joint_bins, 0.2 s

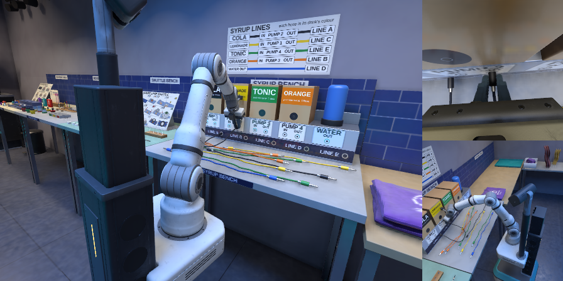R joints -23 24 88 -11 39 21, 684 230 110, 50 8 -86, 16 -99 0, 14. Torso joints 331. Base. Camera -331 -458 348, 72 64 -27, 67 -74 4

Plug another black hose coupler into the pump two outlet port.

128 128 128 128 128 128 68 128 128 128 128
